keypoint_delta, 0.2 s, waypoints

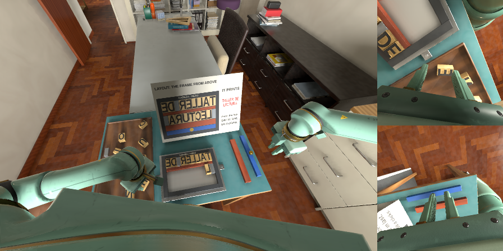R 346 523 241, 0 100 0, 16 0 -99, 18. L -169 586 133, 1 100 1, -57 1 -82, 53. Base. Camera 654, 0 83 56, 100 0 0

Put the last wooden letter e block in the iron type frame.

R500500500 L483502496509500492488502505 B500500500
